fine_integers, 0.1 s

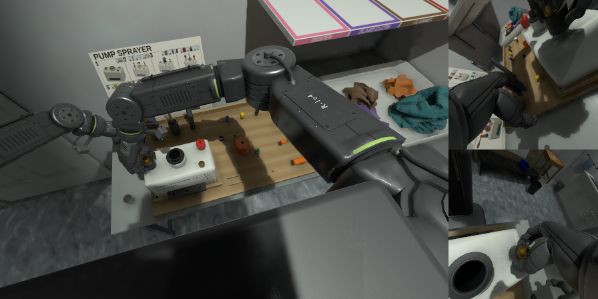R 389 142 195, 15 -20 -97, -60 76 -25, 28, tips 13 19 104, 20 58 105, 6 60 105, -8 35 48, -18 34 43. L 513 208 131, 0 0 -100, -18 98 0, 49, tips 12 -8 104, 20 -69 105, 5 -70 105, -8 -34 55, -18 -33 50. Base. Head -15 61. Camera 116 -15 681, 46 -13 -88, -26 -97 0
38874,14210,19517,-9904,28759,-3640,2785,1266,1875,10412,2043,5835,10538,576,6005,10508,-838,3456,4838,-1818,3432,4331,51303,20842,13146,-2816,31281,-49,4889,1222,-807,10439,2043,-6945,10496,546,-6967,10487,-844,-3394,5533,-1804,-3298,5010,0,0,0,-2642,10682

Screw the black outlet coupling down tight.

39081,14168,19451,-955,31120,-3937,1273,1554,4051,9813,1811,4726,10223,448,4785,10091,-838,3556,4738,-1796,3447,4294,51348,20835,13107,-2815,31292,-33,4911,1237,-799,10434,2041,-6963,10496,550,-6980,10490,-857,-3357,5496,-1744,-3324,4950,7,4,-2,-2638,10673
